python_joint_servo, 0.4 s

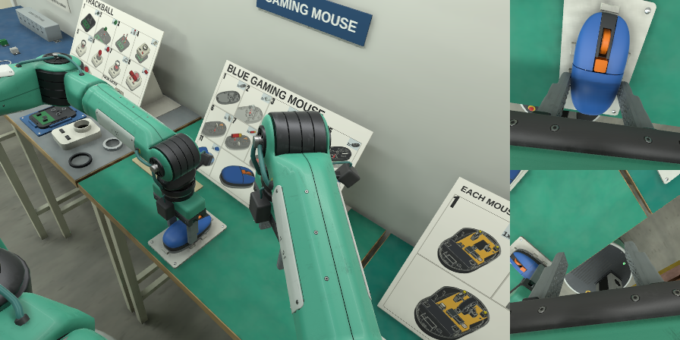R joints 75 83 -55 125 -80 107 -100, 410 -423 1001, 0 1 -100, -60 -80 -1, 71. L joints 83 -7 -92 91 -97 89 -90, 431 -191 837, 0 0 -100, -14 -99 0, 58. Torso joints 545. Camera 76 -563 1478, 65 37 -67, 55 -83 7
right.servo_j([1.305, 1.456, -0.962, 2.182, -1.392, 1.863, -1.752])
right.gripper.move(0.071)
left.servo_j([1.453, -0.126, -1.610, 1.585, -1.688, 1.548, -1.565])
left.gripper.move(0.058)
torso.move(0.545)

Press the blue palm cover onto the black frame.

right.servo_j([1.304, 1.456, -0.963, 2.179, -1.392, 1.863, -1.754])
left.servo_j([1.442, -0.130, -1.623, 1.580, -1.699, 1.537, -1.564])
left.gripper.move(0.052)
